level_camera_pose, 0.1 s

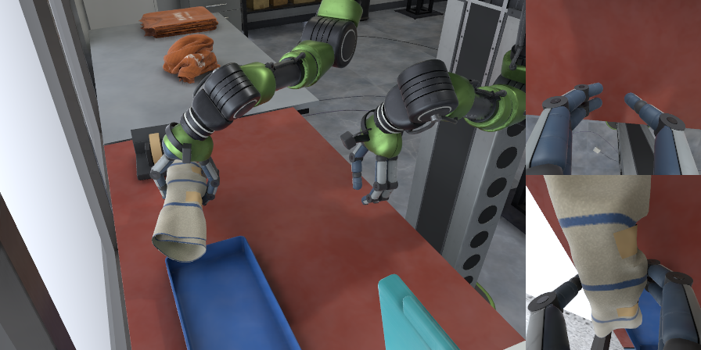R -170 514 680, -17 99 -1, 98 17 7, 55, tips 0 -39 144, 12 32 147, -12 34 147. L 175 502 660, -16 98 -7, -36 0 93, 30, tips 0 24 146, 12 -23 147, -12 -23 147. Base. Camera 635, -2 57 82, 100 4 0
R457629420483599499598517507055t500500500i500500500m500500500 L544626415484598493464500593030t500500500i500500500m500500500 B500500500

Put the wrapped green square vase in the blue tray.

R456628419483598499598517505040t500527494i500476493m500477494
